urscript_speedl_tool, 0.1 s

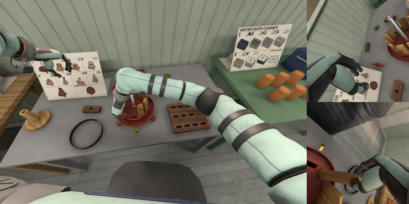R -171 452 281, -34 85 41, -32 31 -90, 7, tips 13 30 104, 20 49 105, 6 49 105. L -353 279 351, -19 98 9, -44 0 -90, 27, tips 13 -20 104, 20 -59 105, 5 -59 105. Base. Camera 645, 0 81 59, 100 0 0

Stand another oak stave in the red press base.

speedl(in_tool([-0.015, 0.004, -0.007, -0.20, -0.08, 0.13]), a=5) # right
rq_move(255) # right
set_thumb([0.000, 0.000, 0.000]) # right
set_index([0.000, 0.000, 0.000]) # right
set_middle([0.000, 0.000, 0.000]) # right
speedl(in_tool([0.000, 0.000, 0.000, 0.00, 0.00, 0.00]), a=5) # left
rq_move(172) # left
set_thumb([0.000, 0.000, 0.000]) # left
set_index([0.000, 0.000, 0.000]) # left
set_middle([0.000, 0.000, 0.000]) # left
set_base([0.000, 0.000, 0.00])
